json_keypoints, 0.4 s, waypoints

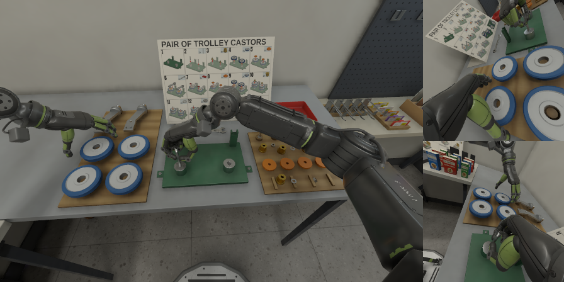R 407 101 64, -28 14 -95, 29 96 6, 0, tips 17 35 107, 19 54 109, 6 45 64, -10 42 57, -22 42 52. L 469 373 62, 1 1 -100, -63 78 0, 96, tips 15 19 119, 21 -113 120, 4 -113 121, -13 -114 118, -28 -111 98. Base. Head 0 48. Camera 101 3 489, 67 0 -75, 0 -100 0
{"right": {"points": [440.6, 83.6, 177.8, 404.3, 91.3, 63.2, 410.1, 110.4, 64.4], "thumb": [17.4, 34.8, 106.5], "index": [19.1, 53.9, 108.7], "middle": [6.4, 44.6, 64.1], "ring": [-10.3, 42.0, 57.2], "little": [-21.6, 41.6, 52.0]}, "left": {"points": [468.2, 372.4, 181.8, 433.0, 418.4, 61.8, 505.7, 328.0, 61.9], "thumb": [15.1, 19.5, 119.0], "index": [21.0, -113.1, 120.0], "middle": [3.9, -113.4, 120.8], "ring": [-12.6, -114.4, 117.7], "little": [-28.1, -111.1, 97.6]}, "base": [0.0, 0.0, 0.000], "head": [0.001, 0.839]}

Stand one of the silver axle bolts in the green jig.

{"right": {"points": [440.6, 83.6, 178.1, 402.3, 84.7, 63.1, 412.0, 116.9, 65.1], "thumb": [17.4, 27.1, 107.0], "index": [18.1, 66.0, 107.5], "middle": [6.4, 44.1, 69.1], "ring": [-10.3, 41.0, 61.2], "little": [-21.1, 39.6, 54.5]}, "left": {"points": [468.2, 372.2, 181.8, 433.0, 418.2, 61.8, 505.7, 327.8, 61.9], "thumb": [15.2, 19.5, 118.6], "index": [20.9, -113.0, 119.6], "middle": [4.0, -113.5, 120.8], "ring": [-12.7, -115.2, 116.9], "little": [-28.1, -111.2, 97.7]}, "base": [0.0, -0.1, 0.000], "head": [0.004, 0.837]}
